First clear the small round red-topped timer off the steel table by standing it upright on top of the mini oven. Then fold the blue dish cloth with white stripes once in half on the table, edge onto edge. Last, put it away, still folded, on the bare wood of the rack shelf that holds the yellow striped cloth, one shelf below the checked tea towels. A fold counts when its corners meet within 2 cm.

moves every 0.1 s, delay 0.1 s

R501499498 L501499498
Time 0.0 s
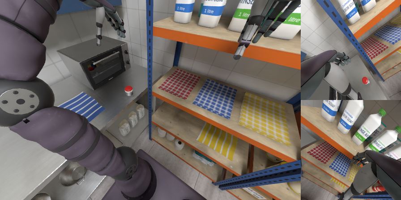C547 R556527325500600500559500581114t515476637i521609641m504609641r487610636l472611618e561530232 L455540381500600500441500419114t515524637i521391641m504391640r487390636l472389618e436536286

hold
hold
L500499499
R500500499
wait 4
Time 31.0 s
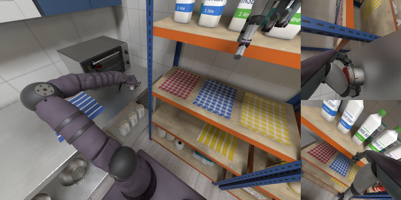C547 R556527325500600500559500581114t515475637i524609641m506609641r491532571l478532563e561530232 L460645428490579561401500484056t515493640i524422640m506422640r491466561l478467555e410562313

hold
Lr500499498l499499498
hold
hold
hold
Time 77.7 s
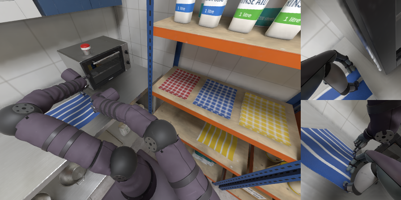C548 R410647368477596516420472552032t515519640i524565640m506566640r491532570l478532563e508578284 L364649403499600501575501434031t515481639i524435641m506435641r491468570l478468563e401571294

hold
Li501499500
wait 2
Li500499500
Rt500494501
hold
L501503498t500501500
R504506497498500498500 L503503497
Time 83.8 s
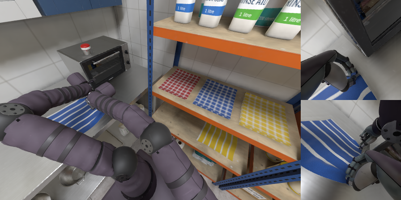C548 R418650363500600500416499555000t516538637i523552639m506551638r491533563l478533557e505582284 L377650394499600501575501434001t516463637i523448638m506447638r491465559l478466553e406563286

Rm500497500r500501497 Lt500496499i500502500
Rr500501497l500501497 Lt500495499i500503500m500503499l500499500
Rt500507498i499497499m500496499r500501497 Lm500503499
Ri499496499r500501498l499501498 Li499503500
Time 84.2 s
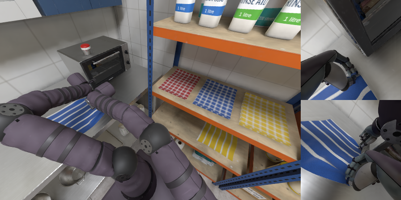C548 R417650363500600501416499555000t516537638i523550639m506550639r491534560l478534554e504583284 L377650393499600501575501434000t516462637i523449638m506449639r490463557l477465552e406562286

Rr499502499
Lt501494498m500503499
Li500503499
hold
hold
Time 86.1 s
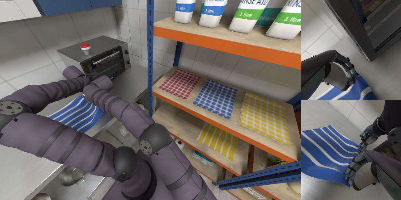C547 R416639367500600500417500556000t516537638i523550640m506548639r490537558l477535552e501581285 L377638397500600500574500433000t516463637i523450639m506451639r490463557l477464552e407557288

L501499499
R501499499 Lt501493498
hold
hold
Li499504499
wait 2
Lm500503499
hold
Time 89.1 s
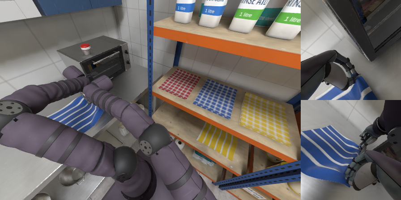C547 R416639367500600500417500556000t516537638i523550640m506548639r490537558l477535552e501581285 L377638397500600500574500433000t516463638i523450640m506451639r490463557l477464552e407557288

hold
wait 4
R502494499502499503500 L500494499
R503488499504499506500 L500488499499501499500
R506478499507499511500 L501478500498503498500
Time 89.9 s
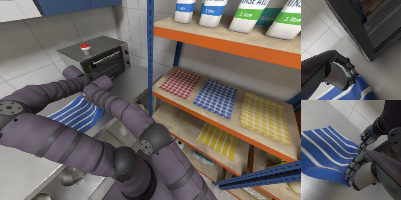C547 R416638367499600501417498556000t516537638i523550640m506548639r490537558l477535552e501580285 L377638397500600500574500433000t516463638i523450640m506451639r490463557l477464552e407557288

R508471499509499515500 L501470500496504496500
R510465499510498518500 L502464500495506495500e496504501
R510463500511498519500 L502462500495506495500e495506502
R510462500512498520500 L502461500495506495500e495506504
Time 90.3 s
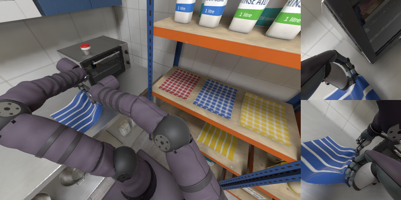C547 R417630368485598510418482554000t516537638i523550640m506548639r490537558l477535552e511568284 L377630398503600496571495430000t516463638i523450640m506451639r490463557l477464552e407556288

R509463500512498520500 L502461501495506495500e497505508
R510463500512498520500 L503460502495506495500e498504511
R510462501512498519500 L504460502495506495500e500504514
R511455503509498514500 L506453504e504500516
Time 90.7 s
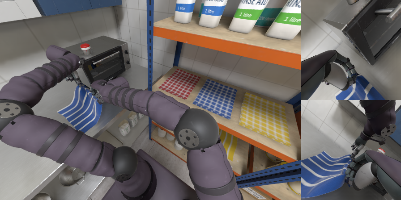C547 R419616369460588524425453546000t516537638i523550640m506548639r490537558l477535552e524558282 L378616398509599489565486425000t516463638i523450640m506451639r490463557l477464552e406558290

R511446504505499509500 L508446505e508496518
R512438506 L510438507499501499500
R512435507501500502500 L512435508
R513435508 L513434509
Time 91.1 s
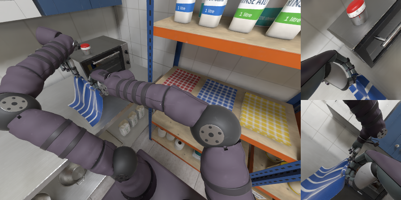C547 R422597371451582529430443542000t516537638i523550640m506548639r490537558l477535552e533555281 L380597400511599487562483424000t516463638i523450640m506451639r490463557l477464552e408557295

R512439507 L513438509
R510457503 L510458504
R504482497499500500500 L505482498
R495508488498500497500 L495509487e493501486
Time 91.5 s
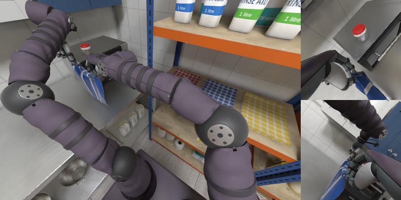C547 R425580373451582530430442542000t516537638i523550640m506548639r490537558l477535552e535553281 L384580403512598487562482424000t516463638i523450640m506451639r490463557l477464552e415553304

R486525479497500494500 L487526479e486503472
R480534473496500492500 L481535471e483505464
R477536469495500491500 L480536469e483506462
R477536469494500490500 L480536468e484508463
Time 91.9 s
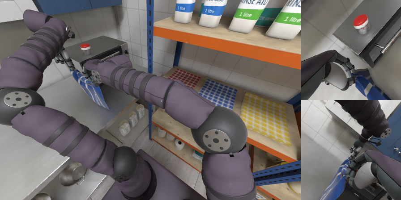C547 R421588367456586526426449544000t516537638i523550640m506548639r490537558l477535552e532552278 L380588396511598486562482424000t516463638i523450640m506451639r490463557l477464552e412554297

R477535469494500490500 L480536468e484510465
R478537469494500489500 L480537468e486511466
R478537470494500490500 L479537468e487512468
R478536470495500490500 L479537468e488513469
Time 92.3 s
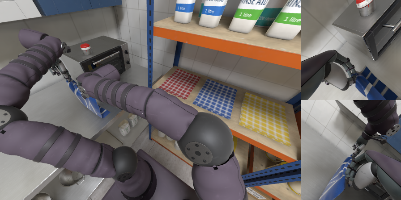C547 R414599358465591520422460547000t516537638i523550640m506548639r490537558l477535552e523551274 L373599387511598487562482424000t516463638i523450640m506451639r490463557l477464552e407556284

R477536470495500490500 L479537468e489514470
R477535470495500490500 L480536469e490514472
R478534471495500490500 L481534471e491513474
R483528477495500492500 L485528476e493511480
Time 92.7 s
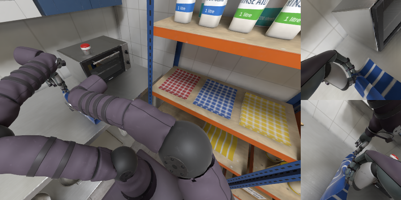C548 R409612344476596514417472548000t516537638i523550640m506548639r490537558l477535552e516554268 L367613372512598487563482425000t516463638i523450640m506451639r490463557l477464552e406561270

R488520482497500494500 L489521482e495509486
R494512490498500497500 L495512489
hold
hold
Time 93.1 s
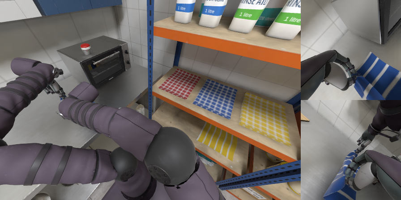C548 R404621337484598510415481549000t516537638i523550640m506548639r490537558l477535552e510557266 L363621366512598487563482425000t516463638i523450640m506451639r490463557l477464552e405564264

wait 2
R501499500
L501499500
hold
L501500501
hold
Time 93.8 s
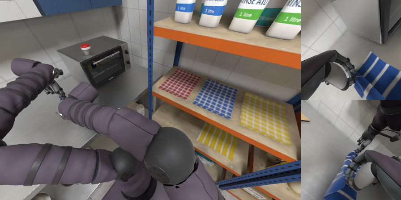C548 R404621337484598509415481549000t516537638i523550640m506548639r490537558l477535552e510557266 L363621365512598487563482425000t516463638i523450640m506451639r490463557l477464552e404565264

hold
hold
hold
hold
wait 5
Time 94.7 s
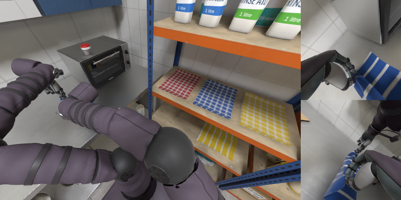C548 R404621337484598509415481549000t516537638i523550640m506548639r490537558l477535552e510557266 L363621366512598487563482425000t516463638i523450640m506451639r490463557l477464552e404565264

hold
hold
hold
hold
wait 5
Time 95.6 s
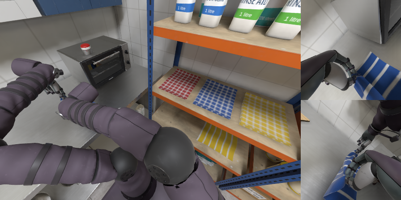C548 R404621337484598509415481549000t516537638i523550640m506548639r490537558l477535552e510557266 L363621366512598487563482425000t516463638i523450640m506451639r490463557l477464552e404565264

hold
hold
hold
hold
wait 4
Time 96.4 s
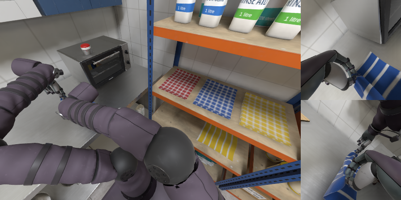C548 R404621337484598509415481549000t516537638i523550640m506548639r490537558l477535552e510557266 L363621366512598487563482425000t516463638i523450640m506451639r490463557l477464552e404565264

hold
hold
hold
hold
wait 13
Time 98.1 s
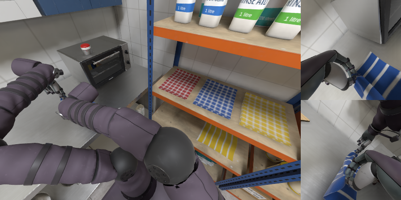C548 R404621337484598509415481549000t516537638i523550640m506548639r490537558l477535552e510557266 L363621366512598487563482425000t516463638i523450640m506451639r490463557l477464552e404565264

hold
hold
hold
hold
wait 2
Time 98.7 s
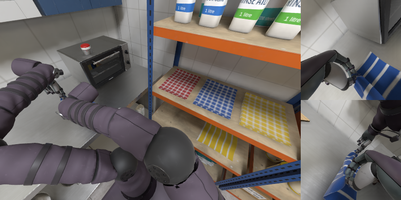C548 R404621337484598509415481549000t516537638i523550640m506548639r490537558l477535552e510557266 L363621366512598487563482425000t516463638i523450640m506451639r490463557l477464552e404565264

hold
hold
hold
hold
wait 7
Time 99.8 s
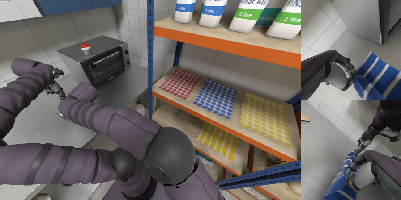C548 R404621337484598509415481549000t516537638i523550640m506548639r490537558l477535552e510557266 L363621366512598487563482425000t516463638i523450640m506451639r490463557l477464552e404565264

hold
hold
hold
hold
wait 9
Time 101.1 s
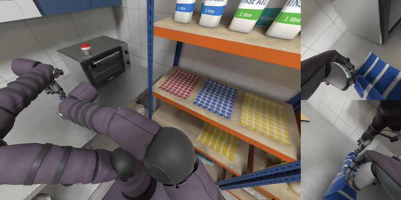C548 R404621337484598509415481549000t516537638i523550640m506548639r490537558l477535552e510557266 L363621366512598487563482425000t516463638i523450640m506451639r490463557l477464552e404565264

hold
hold
hold
hold
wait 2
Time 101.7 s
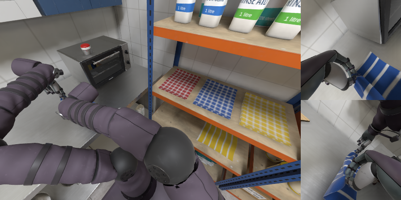C548 R404621337484598509415481549000t516537638i523550640m506548639r490537558l477535552e510557266 L363621366512598487563482425000t516463638i523450640m506451639r490463557l477464552e404565264

hold
R504503505499500499500 L504502504502501502500
R507507512499501498500 L508506511504502503500
R513514523498501496500 L514513521507503506500
R518519533497502494500 L519519530509504508500e499500505
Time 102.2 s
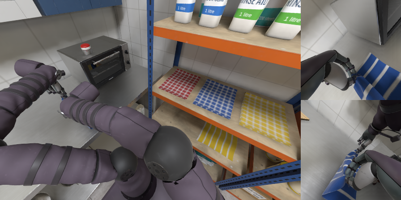C548 R405623339485599508415483549000t516537638i523550640m506548639r490537558l477535552e509558267 L364623368509599489563486423000t516463638i523450640m506451639r490463557l477464552e404564264

R521525539496502493500 L522524534511505509500
R520527539496502493500 L523526536512506509500
R519528536496502494500 L522527532512504508500
R517528532497501495500 L520528529511503507500e497502511
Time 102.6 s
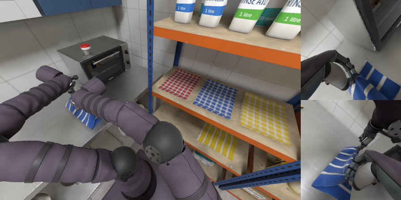C548 R411631351493600504415492552000t516537638i523550640m506548639r490537558l477535552e508567275 L369631380499600501559501419000t516463638i523450640m506451639r490463557l477464552e405564266

R515529528497500495500 L517529525511501507500e492510510
R513529524497500495500 L515529521510501506500e486519509
R509526516 L512526515507500504500
R506521509 L508521508
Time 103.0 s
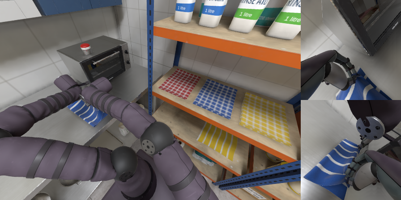C547 R414639364499600501416498554000t516537638i523550640m506548639r490537558l477535552e502578285 L372639393492599511556514418000t516463638i523450640m506451639r490463557l477464552e400565273

R503515503 L504515503502500501500
R502511500 L502510500
L501506500
hold
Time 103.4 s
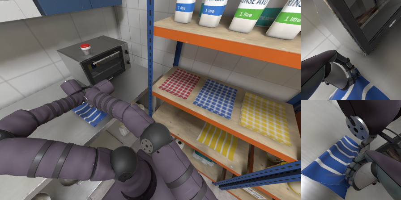C548 R417646362500600500415500552000t516537638i523550640m506548639r490537558l477535552e505583284 L376646391490598514557517420000t516463638i523450640m506451639r490463557l477464552e400570270

hold
hold
hold
hold
L500498499
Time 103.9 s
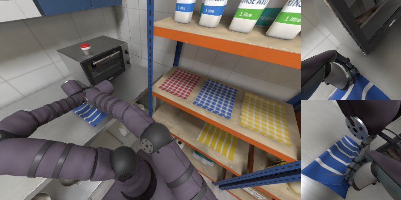C548 R417647362500600500415500552000t516537638i523550640m506548639r490537558l477535552e505583284 L376647391490598514557518420000t516463638i523450640m506451639r490463557l477464552e399571270

L500498498
hold
hold
hold
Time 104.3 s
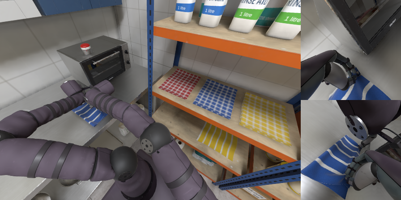C548 R417647362500600500415500552000t516537638i523550640m506548639r490537558l477535552e505583284 L375646391490598514557518420000t516463638i523450640m506451639r490463557l477464552e399571270

hold
hold
hold
hold
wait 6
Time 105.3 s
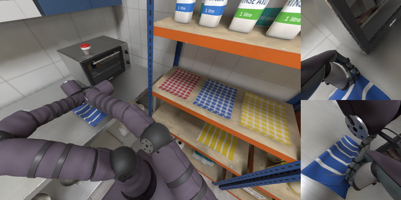C548 R417647362500600500415500552000t516537638i523550640m506548639r490537558l477535552e505583284 L375646390490598514557518420000t516463638i523450640m506451639r490463557l477464552e399571270

hold
hold
hold
hold
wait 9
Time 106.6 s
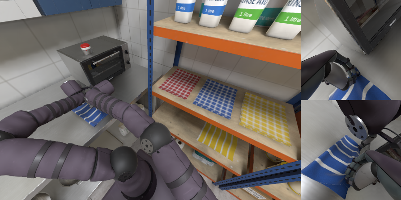C548 R417647362500600500415500552000t516537638i523550640m506548639r490537558l477535552e505583284 L375646390490598514557518420000t516463638i523450640m506451639r490463557l477464552e399571270

hold
hold
hold
hold
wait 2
